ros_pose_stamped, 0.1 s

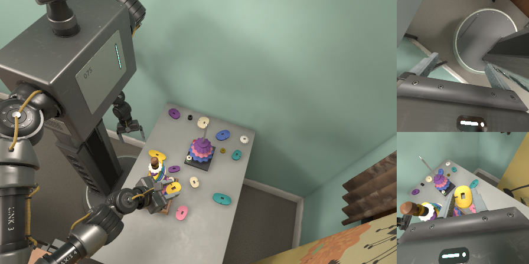R 426 -159 1102, 48 65 -59, 80 -60 0, 39. L 44 164 671, 30 -22 -93, -86 -48 -16, 110. Base. Camera 542 -443 1967, -11 53 -84, 93 35 9
right_pose: {position: {x: 0.4264, y: -0.1590, z: 1.1020}, orientation: {x: -0.797, y: -0.399, z: -0.405, w: 0.203}}
right_gripper: {position: 0.0392}
left_pose: {position: {x: 0.0436, y: 0.1645, z: 0.6707}, orientation: {x: 0.839, y: -0.511, z: 0.185, w: 0.015}}
left_gripper: {position: 0.1100}
base: {forward: 0.0000, left: 0.0000, turn_left: 0.000}

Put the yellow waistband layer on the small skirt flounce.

right_pose: {position: {x: 0.4535, y: -0.1448, z: 1.1054}, orientation: {x: -0.799, y: -0.395, z: -0.407, w: 0.201}}
right_gripper: {position: 0.0367}
left_pose: {position: {x: 0.0434, y: 0.1643, z: 0.6709}, orientation: {x: 0.839, y: -0.511, z: 0.186, w: 0.015}}
